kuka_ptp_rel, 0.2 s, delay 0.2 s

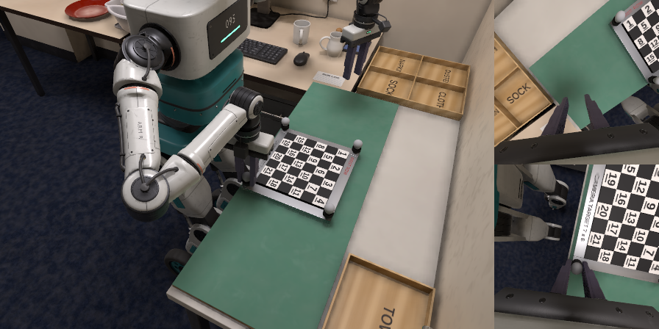R joints 53 51 -69 139 -111 100 -12, 286 -181 54, 0 0 -100, 100 6 0, 26. L joints 80 66 -74 110 -91 98 14, 424 326 147, 0 0 -100, -49 -87 0, 40. Torso joints 359. Base. Camera 586 -760 788, -32 62 -72, 89 45 -1

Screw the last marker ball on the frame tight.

R: PTP_REL {A1 -0.66, A2 -0.33, A3 0.65, A4 0.06, A5 -0.24, A6 0.48, A7 6.67}
R: GRIP(22.1)
